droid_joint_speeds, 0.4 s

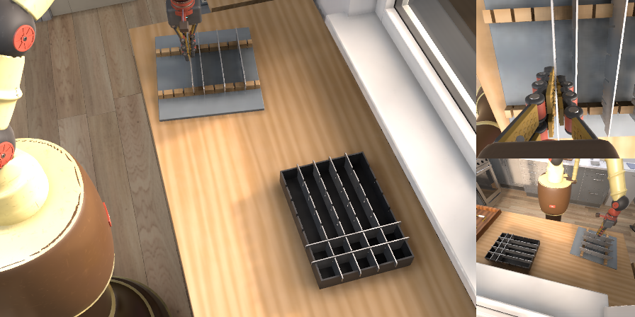R joints -38 41 23 75 0 41 -37, 563 420 96, 0 0 -100, 97 -26 0, 1. Torso joints 355. Base. Camera 274 -799 1284, 19 55 -81, 93 -37 -3

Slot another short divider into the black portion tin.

[0.22, -0.29, 0.00, 0.20, 0.01, 0.10, 0.08, 1.00, 0.000, 0.000, 0.000, 0.000]
